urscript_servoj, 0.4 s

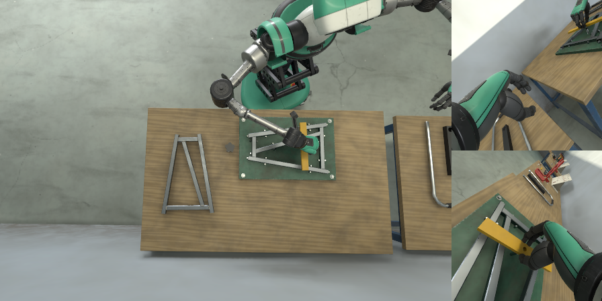R joints 106 73 -83 109 109 -61 -34, 527 -222 90, 10 0 -99, 42 91 4, 25, tips 14 27 124, 24 66 125, 6 67 126, -10 43 56, -22 42 50. L joints 116 81 -92 86 139 -57 -56, 584 357 169, 27 -32 -91, -58 70 -42, 36, tips 15 -21 124, 23 -72 126, 6 -73 126, -10 -41 66, -21 -40 59. Torso joints 148. Base. Camera 527 -625 1200, -11 5 -99, 40 92 0
servoj([1.8445, 1.2708, -1.4564, 1.9018, 1.8996, -1.0566, -0.5945]) # right
rq_move(190) # right
set_thumb([0.014, 0.027, 0.124]) # right
set_index([0.024, 0.066, 0.125]) # right
set_middle([0.006, 0.067, 0.126]) # right
set_ring([-0.010, 0.043, 0.056]) # right
set_little([-0.022, 0.042, 0.050]) # right
servoj([2.0309, 1.4054, -1.6131, 1.5001, 2.4282, -1.0007, -0.9786]) # left
rq_move(158) # left
set_thumb([0.015, -0.021, 0.124]) # left
set_index([0.023, -0.072, 0.126]) # left
set_middle([0.006, -0.073, 0.126]) # left
set_ring([-0.010, -0.041, 0.066]) # left
set_little([-0.021, -0.040, 0.059]) # left
set_torso([0.148])
set_base([0.000, 0.000, 0.0000])

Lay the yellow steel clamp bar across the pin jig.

servoj([1.8372, 1.2799, -1.4652, 1.9239, 1.8558, -1.0431, -0.5563]) # right
rq_move(230) # right
set_thumb([0.016, 0.050, 0.117]) # right
set_index([0.022, 0.056, 0.122]) # right
set_middle([0.005, 0.056, 0.122]) # right
set_ring([-0.011, 0.042, 0.056]) # right
set_little([-0.021, 0.042, 0.051]) # right
servoj([2.0307, 1.4066, -1.6132, 1.5010, 2.4286, -1.0007, -0.9792]) # left
rq_move(159) # left
set_little([-0.021, -0.039, 0.058]) # left
